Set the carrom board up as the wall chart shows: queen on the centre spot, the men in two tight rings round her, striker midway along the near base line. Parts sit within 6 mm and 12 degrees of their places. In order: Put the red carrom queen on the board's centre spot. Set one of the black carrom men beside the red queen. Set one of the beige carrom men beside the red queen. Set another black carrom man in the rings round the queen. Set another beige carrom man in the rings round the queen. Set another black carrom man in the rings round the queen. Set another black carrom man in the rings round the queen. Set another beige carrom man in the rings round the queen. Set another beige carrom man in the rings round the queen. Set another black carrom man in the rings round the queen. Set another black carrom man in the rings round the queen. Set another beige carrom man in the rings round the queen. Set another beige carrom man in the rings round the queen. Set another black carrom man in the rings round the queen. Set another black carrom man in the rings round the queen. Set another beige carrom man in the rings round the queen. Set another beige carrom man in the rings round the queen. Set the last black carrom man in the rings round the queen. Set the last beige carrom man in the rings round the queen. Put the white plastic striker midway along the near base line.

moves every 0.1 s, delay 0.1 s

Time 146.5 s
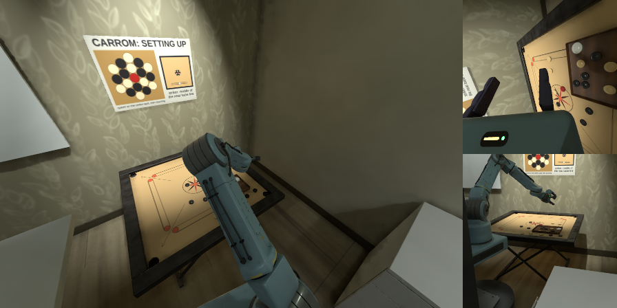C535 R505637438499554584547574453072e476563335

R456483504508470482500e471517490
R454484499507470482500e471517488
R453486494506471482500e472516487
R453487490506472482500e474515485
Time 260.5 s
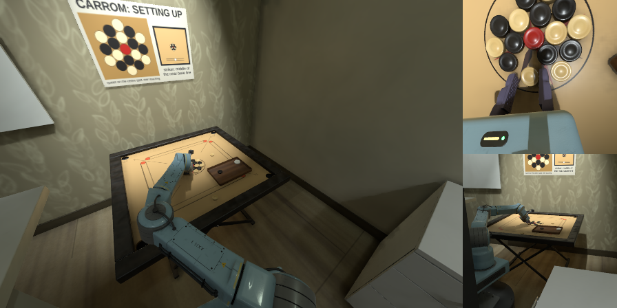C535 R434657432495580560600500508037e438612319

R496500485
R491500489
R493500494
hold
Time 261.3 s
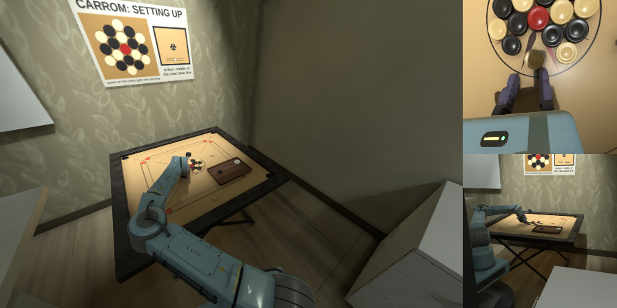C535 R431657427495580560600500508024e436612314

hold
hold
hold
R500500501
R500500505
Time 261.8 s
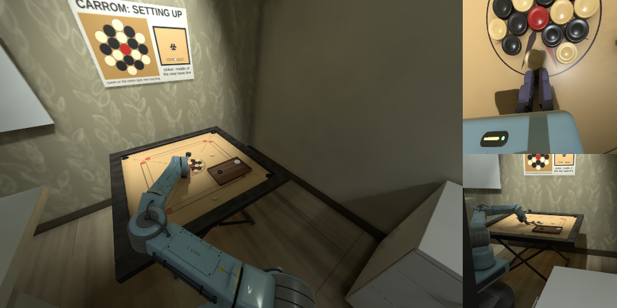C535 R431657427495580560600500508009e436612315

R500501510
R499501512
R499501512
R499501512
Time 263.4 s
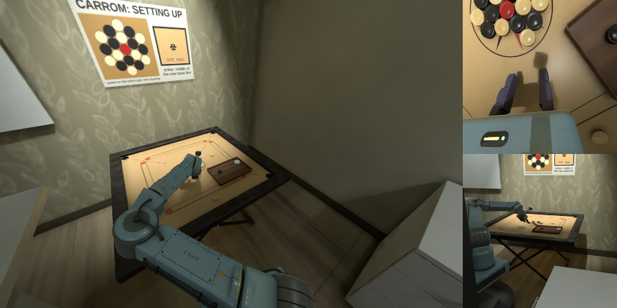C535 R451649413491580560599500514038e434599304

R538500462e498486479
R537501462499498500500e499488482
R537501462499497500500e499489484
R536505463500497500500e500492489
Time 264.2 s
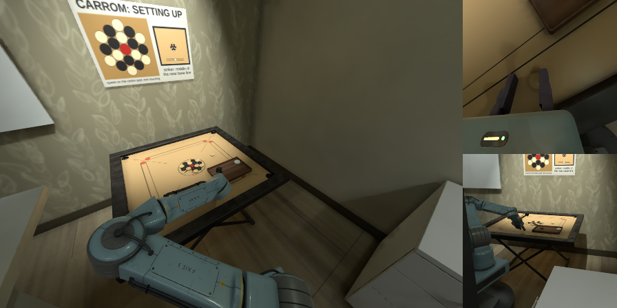C535 R479652385488580559598500521038e434593294

R503502497500500500500
hold
hold
R500504500
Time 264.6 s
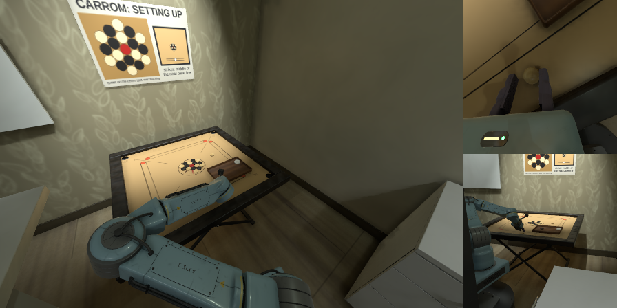C535 R480653384488580559598500521038e434593294

R500508500
R500509500
R500508500
R499506500
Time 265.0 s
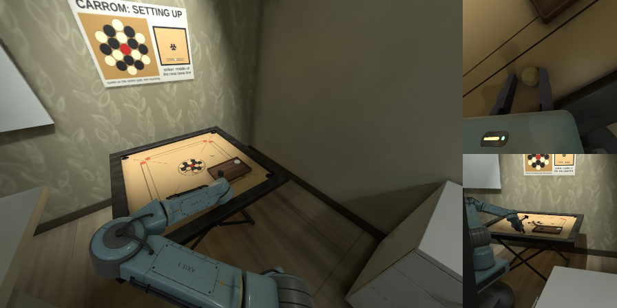C535 R480656384488580559598500521038e433595295

R498503500
hold
hold
R500500500500500500490
hold
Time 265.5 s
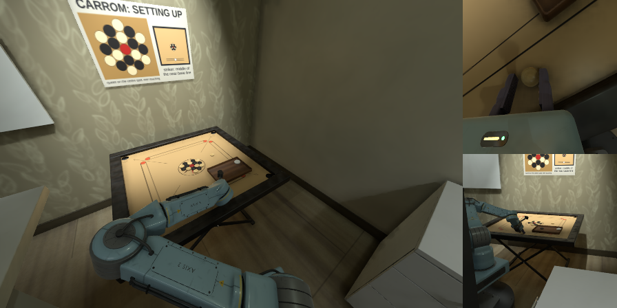C535 R479657384488580559598500521038e433596295

hold
hold
R500500500500500500494
hold
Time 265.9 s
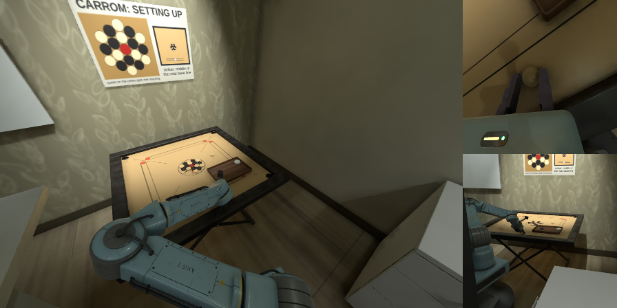C535 R479657384488580559598500521030e433596295

R500499500
R499495501
R495489504
R486485513
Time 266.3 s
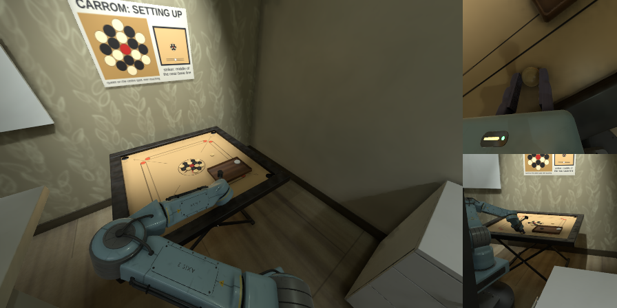C535 R479656385488580559598500521030e433594294

R476483523e502496501
R469486531e501502506
R465491535e501505510
R463496536e501508514
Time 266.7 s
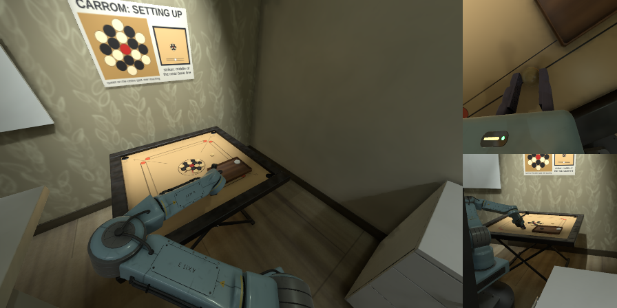C535 R468649395488580559598500521030e434594296

R462498536e501510516
R462500536e501512518
R462501537e503512522
R463500536e504512524
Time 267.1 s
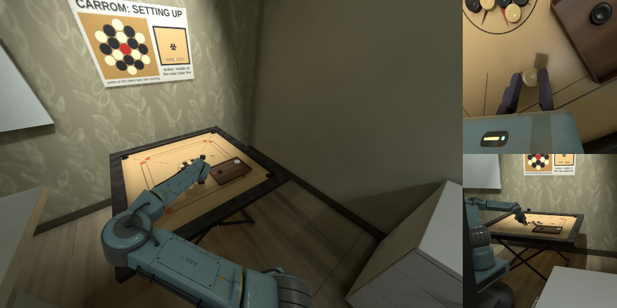C535 R451649411488580558598499520030e435598304

R463500536e505515526
R463506535
R465511534
R473511527
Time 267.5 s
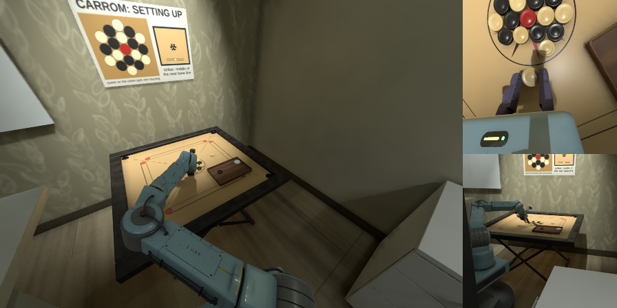C535 R436650426488580559598499520030e437606316

R482508518
R491504508
hold
hold
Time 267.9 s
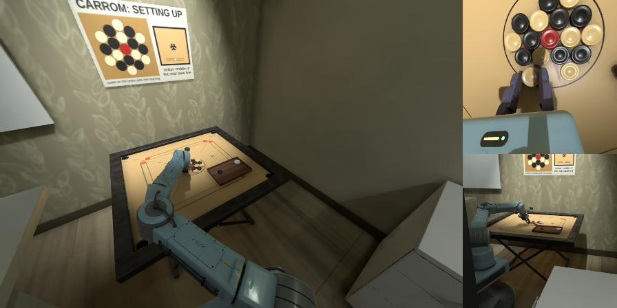C535 R429653433488580559598500521030e439609321

hold
R501504500
R501508501
R500510502
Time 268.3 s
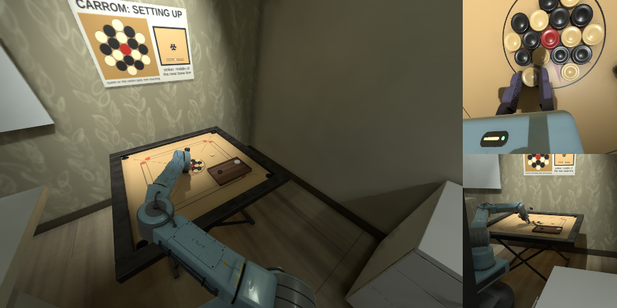C535 R429655433488580559598500521030e439609321

R499509503
R499506503
R500502502500500500514
R500500500500500501507
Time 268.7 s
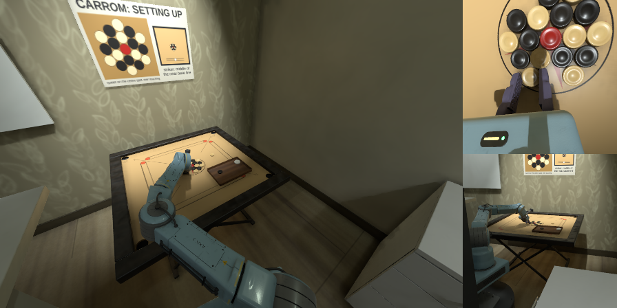C535 R429657434488580559598500521032e439611322

R500500500
hold
R501499500
R503495500
R506489500
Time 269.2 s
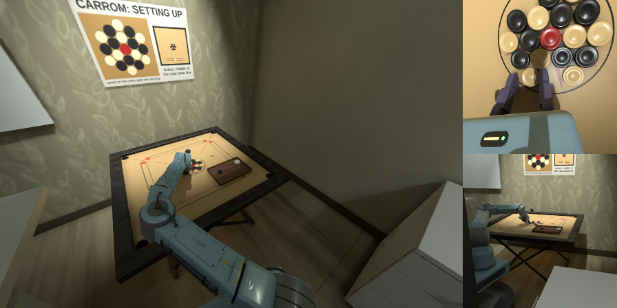C535 R429657434487580559598501521037e440610322

R517484500
R528483499e502488499
R539488499e503488500
R546496499
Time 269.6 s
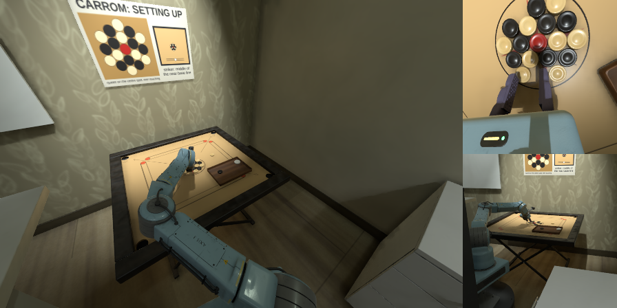C535 R438650434487580559598501521037e441605322

R550498500
R550500499
R551500499e509492511
R551500499
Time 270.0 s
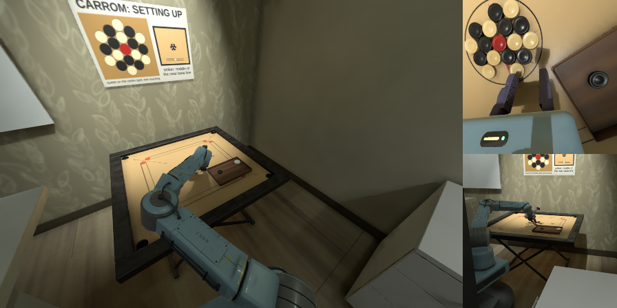C535 R459650433487580559598501521037e444600326

R548502499
R544503499
R532505500
R521506500
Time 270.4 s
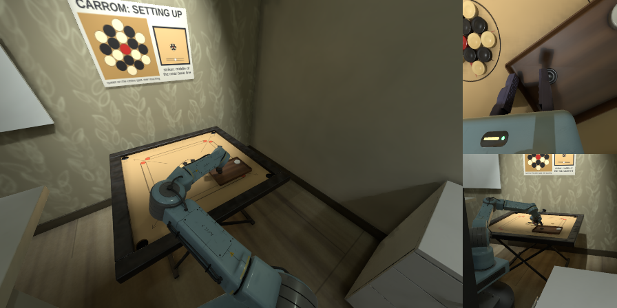C535 R480650433487580559598501521037e449597332

R510505500
hold
hold
hold
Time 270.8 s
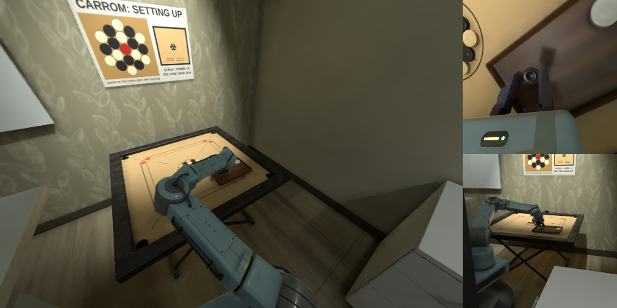C535 R483652433487580559598501521037e450597333

R499503500
R499507500
R500509500
R500509500500500499500e497509500
R499506499e497507499
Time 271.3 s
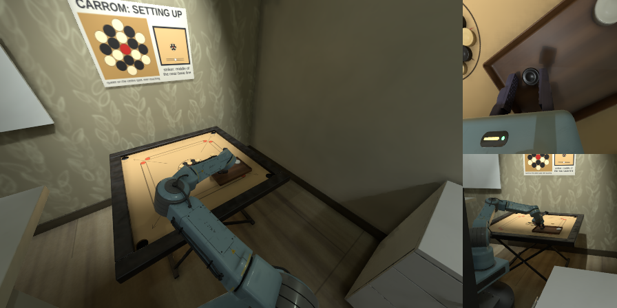C535 R483655433487580559598500521037e449599333

R498503499e498504499
hold
hold
R499500500500500500490
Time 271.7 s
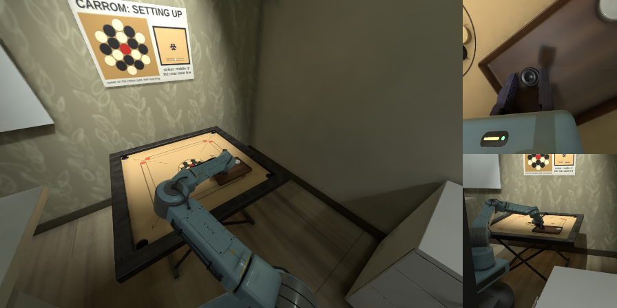C535 R483656433488580559598500521037e449600333

hold
R500500500
hold
R500500500500500500494
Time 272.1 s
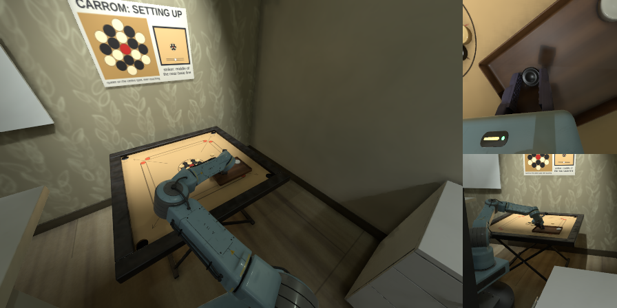C535 R482656433488580559598500521030e449600333

hold
R500499500
R498494500
R494489499
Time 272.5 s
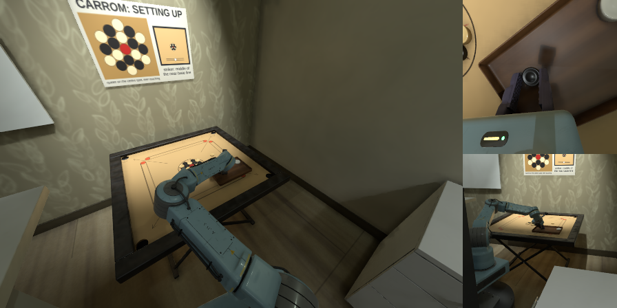C535 R482656433488580559598500521030e449600332

R481486498500502500500
R469487496500503500500
R459492494500503500500e484504477
R453497494500504500500
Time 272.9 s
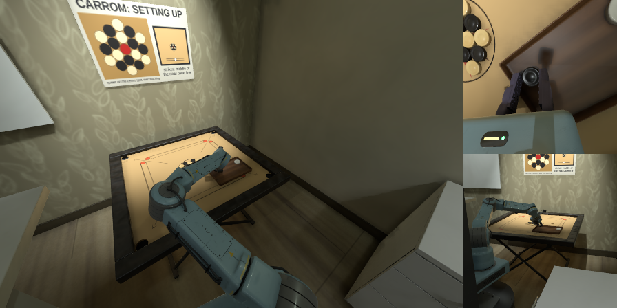C535 R473650431489580559598500518030e445598326

R450500494500504500500
R451500494501504500500
R452503494501504500500e487515482
R453505494500504500500e489516486
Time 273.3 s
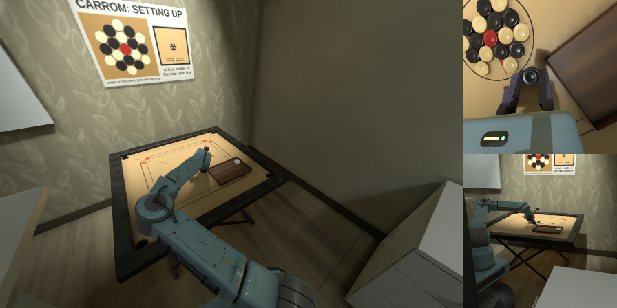C535 R451650429493580560599500512030e439603317

R464507495500503500500e493512492
R477506497e496508495
R489504498e498505499
R496501499
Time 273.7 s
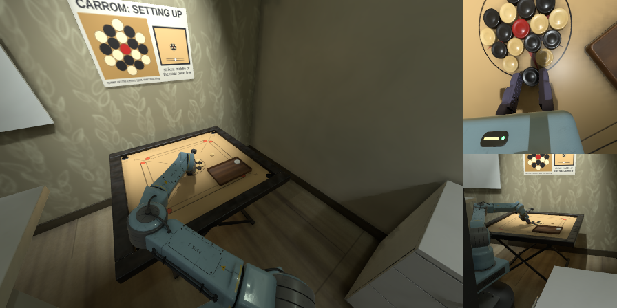C535 R438653427495580560600500508030e436607315

hold
hold
R501503501500501500500
R501507501
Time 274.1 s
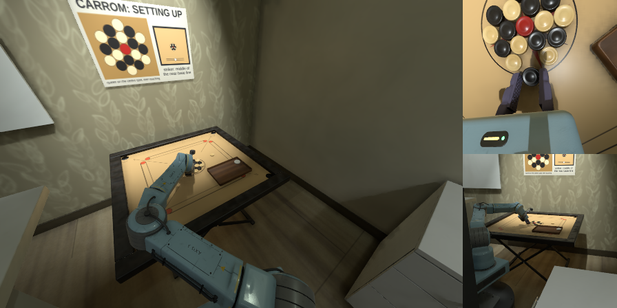C535 R437653427495580560600500508030e436608315

R500510500
R500509500
R500506500
R500502500500500500514
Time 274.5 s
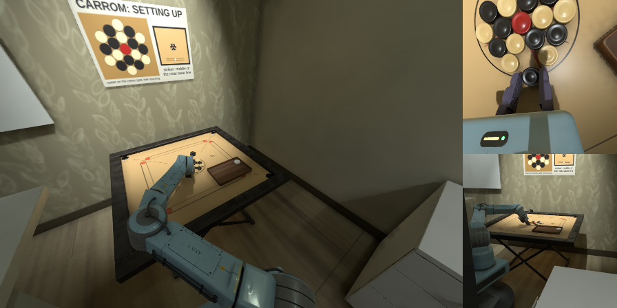C535 R438657427496580560600500507030e436610315

R500501500500500500507
hold
R500500500
R500499498
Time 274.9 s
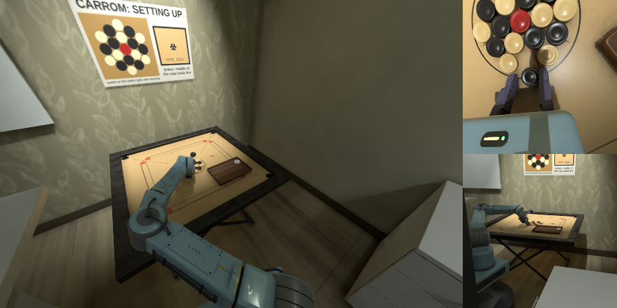C535 R438657427496580560600500507037e436610315

R501500491
R502500485
R497500485
R491500489
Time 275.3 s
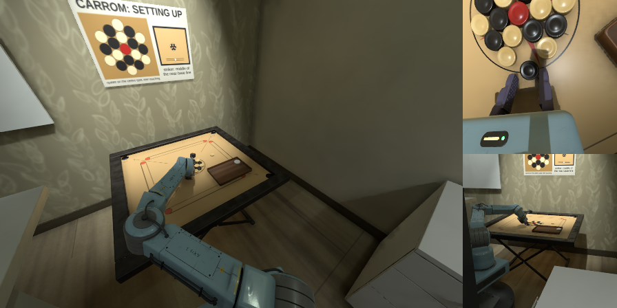C535 R438657423496580560600500507037e434609310

R493500494
R497500498
hold
R500500500500500500473
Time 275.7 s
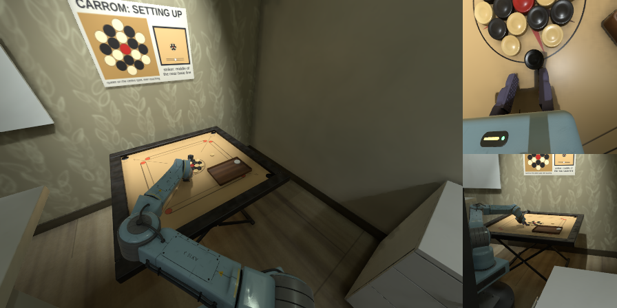C535 R435657421496580560600500507037e434609308

hold
hold
hold
hold
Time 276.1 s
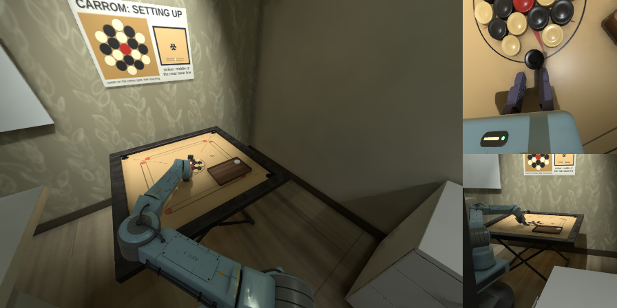C535 R435657421496580560600500507010e434609308

hold
R500500501
R500500505
R499501509
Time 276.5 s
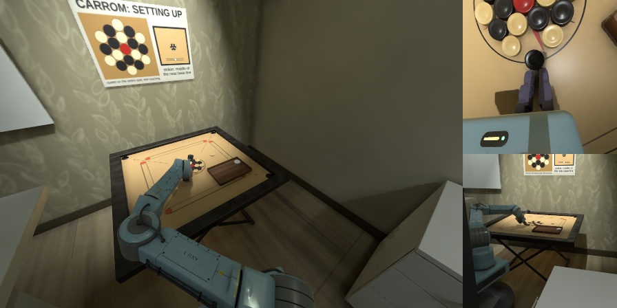C535 R436657421496580560600500507010e434609309

R499501511
R499501512
R499501513e504507513
R499501512
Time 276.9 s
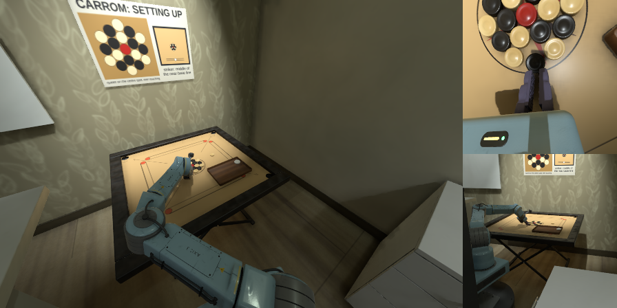C535 R435657426496580560600500507010e435610314

R500502509
R500500504
R501495501
R502490502500499500528
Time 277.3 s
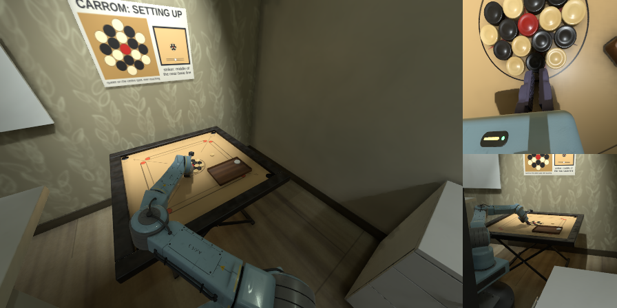C535 R435656429496580560600500507010e436611316

R507484511501499500500
R513482522503499500500
R520486532504498501500
R523493537505497501500
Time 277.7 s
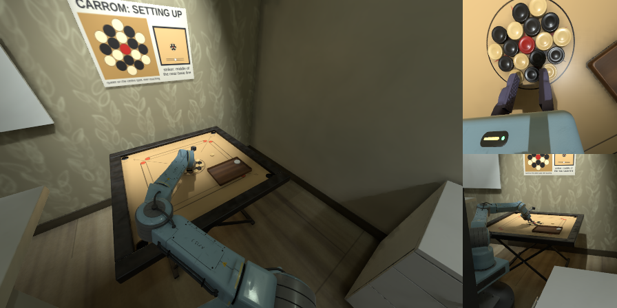C535 R440650437494578563600500510038e441607323

R525497541505497501500
R524499541505497501500
R524499540505497501500e524509534
R525500541506496501500
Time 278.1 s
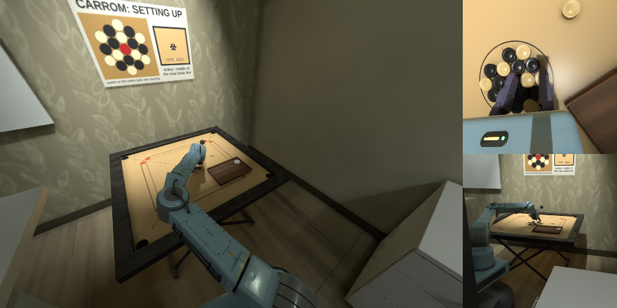C535 R451649455490573568599500514038e451610338

R524500541506496501500
R525501541505497501500
R523504538505497501500
R521508536505497501500
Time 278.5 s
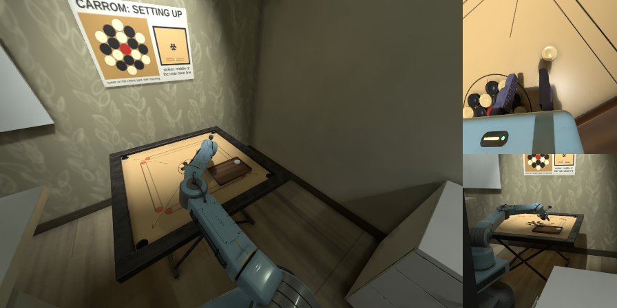C535 R462650472486567573598500518038e465614353

R515509526504498501500
R510507516
R503504508501499500500
hold
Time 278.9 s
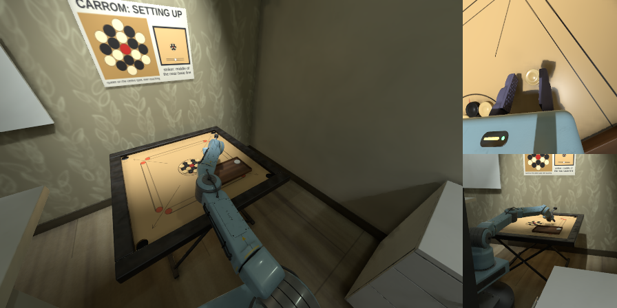C535 R466653480485565575598500520038e474618360

hold
hold
R500503499
R501507499
R501510500
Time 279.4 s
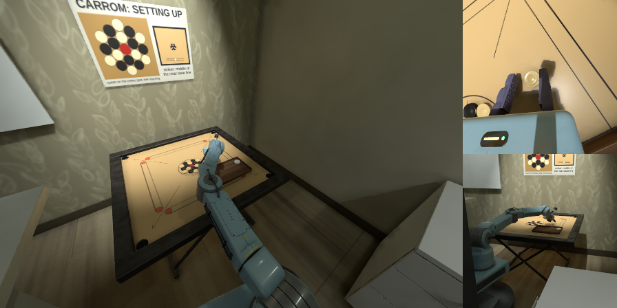C535 R466654480484565575598500521038e474618360

R500509500
R498506500
R498503499
R499501499
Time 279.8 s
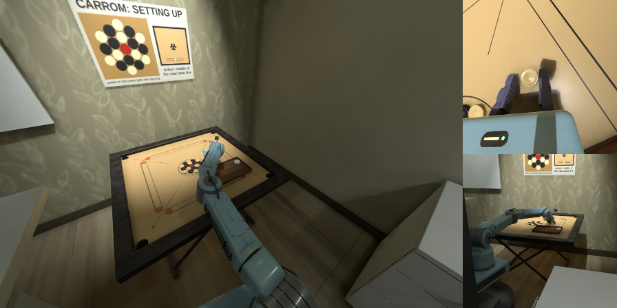C535 R466657480484565575598500521038e473620360

hold
hold
R500500500500500500490
hold
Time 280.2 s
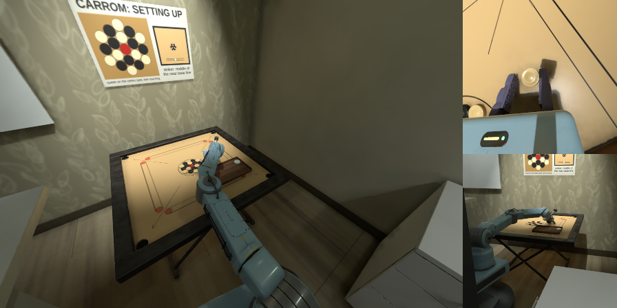C535 R466657480484565575598500521037e473620360

hold
R500500501500500500494
hold
hold
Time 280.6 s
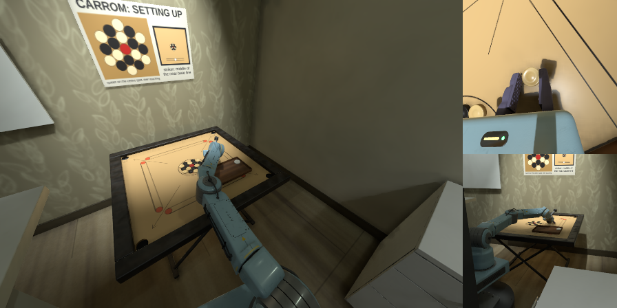C535 R466657480484565575598500521030e473620360

R499497499
R498492499500499500500
R490487496500497500500
R479484493500495500500
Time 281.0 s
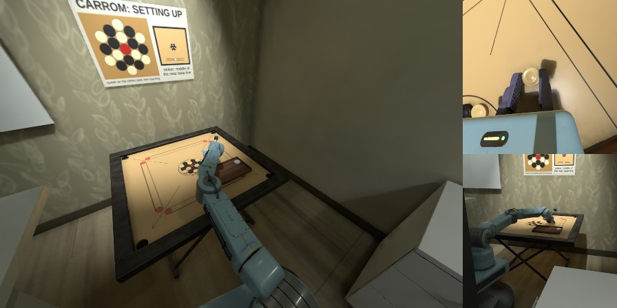C535 R465654479484564575598500522030e473618359

R466485488500491500500
R458493485500488500500
R452499483500487500500e486500490
R450500483500487500500e488502492
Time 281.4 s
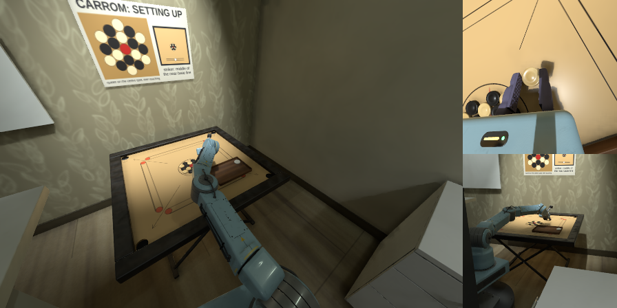C535 R450650474473564572594500535030e467615355

R452501483500487500500e490503493
R454503483500487501500e492504495
R462506487500490501500e496505497
R474507491500493500500e499503501
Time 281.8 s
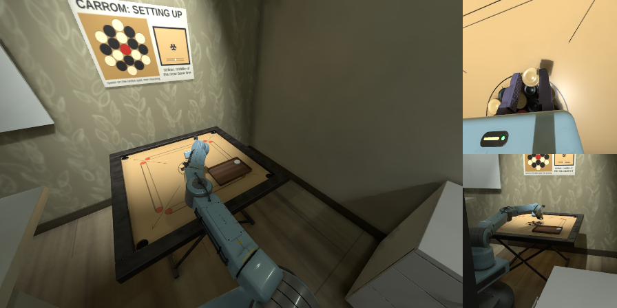C535 R430651467460564565585500552030e464617353

R486505495500496500500e500501501
R495502498e499502500
Re499502500
hold
